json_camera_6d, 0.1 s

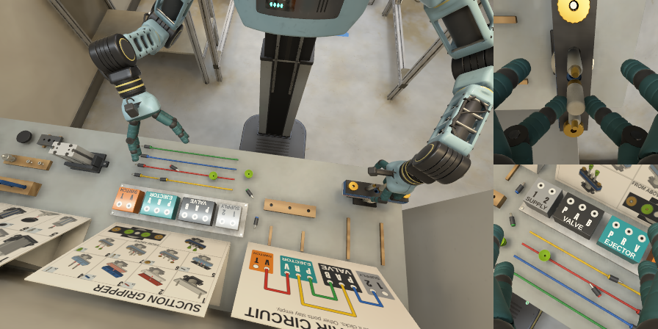R -225 -51 578, 27 84 48, -93 35 -9, 112, tips 19 -66 131, 19 66 131, -19 66 131, -19 -66 131. L 399 62 657, 4 30 95, 16 -94 29, 72, tips 19 44 131, 19 -44 131, -19 -14 132, -19 14 132. Base. Camera 803, -4 -34 -94
{"right": {"position": [-0.225, -0.051, 0.578], "rotation": [0.237, 0.421, -0.876, -0.934, 0.347, -0.086], "gripper": 0.112, "thumb": [0.019, -0.066, 0.131], "index": [0.019, 0.066, 0.131], "middle": [-0.019, 0.066, 0.131], "ring": [-0.019, -0.066, 0.131]}, "left": {"position": [0.399, 0.062, 0.657], "rotation": [-0.986, -0.143, 0.084, 0.161, -0.944, 0.289], "gripper": 0.072, "thumb": [0.019, 0.044, 0.131], "index": [0.019, -0.044, 0.131], "middle": [-0.019, -0.014, 0.132], "ring": [-0.019, 0.014, 0.132]}, "base": [0.000, 0.000, 0.000]}

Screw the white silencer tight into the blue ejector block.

{"right": {"position": [-0.225, -0.052, 0.578], "rotation": [0.237, 0.420, -0.876, -0.934, 0.348, -0.086], "gripper": 0.112, "thumb": [0.019, -0.066, 0.131], "index": [0.019, 0.066, 0.131], "middle": [-0.019, 0.066, 0.131], "ring": [-0.019, -0.066, 0.131]}, "left": {"position": [0.400, 0.067, 0.670], "rotation": [-0.986, -0.142, 0.086, 0.161, -0.942, 0.295], "gripper": 0.072, "thumb": [0.019, 0.044, 0.131], "index": [0.019, -0.044, 0.131], "middle": [-0.019, -0.003, 0.128], "ring": [-0.019, 0.003, 0.128]}, "base": [0.000, 0.000, 0.000]}
